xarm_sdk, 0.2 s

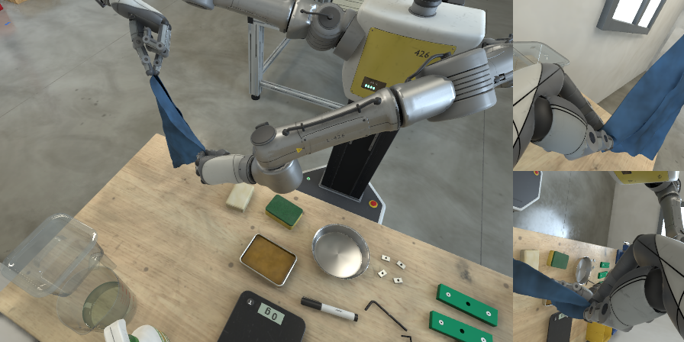R 550 -494 390, 62 36 -70, -63 75 -17, 0, tips 17 43 135, 18 54 135, 7 48 68, -11 47 60. L 588 -367 204, -50 -68 -53, -78 62 -5, 0, tips 17 -44 135, 18 -56 136, 7 -49 67, -11 -47 60. Camera 948 -49 759, -54 -26 -80, -44 90 1
right.set_servo_cartesian([550.4, -494.3, 389.8, -166.2, 44.0, -130.3])
right.set_gripper_position(0)
right.move_thumb(17.1, 42.7, 135.4)
right.move_index(18.2, 54.2, 135.3)
right.move_middle(7.2, 48.3, 67.5)
right.move_ring(-10.8, 46.7, 60.5)
left.set_servo_cartesian([588.1, -367.0, 204.0, -174.5, -57.9, -133.0])
left.set_gripper_position(0)
left.move_thumb(17.3, -43.5, 135.3)
left.move_index(17.8, -56.5, 135.9)
left.move_middle(7.0, -48.7, 67.5)
left.move_ring(-10.7, -46.9, 60.3)

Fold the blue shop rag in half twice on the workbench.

right.set_servo_cartesian([550.3, -494.1, 389.7, -166.1, 44.0, -130.2])
right.set_gripper_position(1)
right.move_thumb(22.1, 80.7, 116.9)
right.move_index(25.2, 20.3, 116.2)
right.move_middle(7.2, 48.3, 67.9)
right.move_ring(-10.8, 46.0, 60.8)
left.set_servo_cartesian([588.7, -367.4, 203.9, -174.6, -57.8, -132.7])
left.move_thumb(22.3, -80.6, 117.2)
left.move_index(25.5, -21.1, 117.2)
left.move_middle(7.0, -47.9, 68.1)
